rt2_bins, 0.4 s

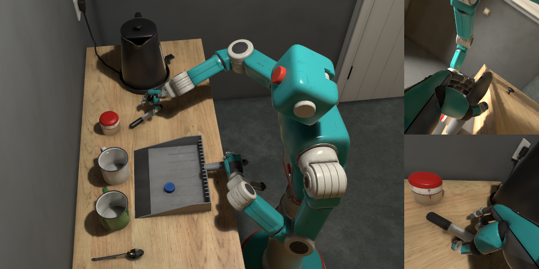R 472 -310 840, 45 33 -83, 59 -81 -1, 31, tips 10 3 82, 10 59 83, 4 29 49, -6 26 43, -14 25 40. L 229 -52 851, 1 -63 -78, 1 78 -63, 20, tips 9 -10 82, 14 -40 82, 3 -40 83, -8 -45 80, -18 -40 72. Camera 415 691 1916, -8 -63 -78, -99 12 0

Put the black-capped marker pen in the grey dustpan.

0 135 133 110 128 125 136 131 128 128 128 128 128 128 128 128 128 128 128 128 128 128 128 128 128 128 128 128 128 236 128 128 128 128 128 128 128 128 128 128 128 128 128 128 128
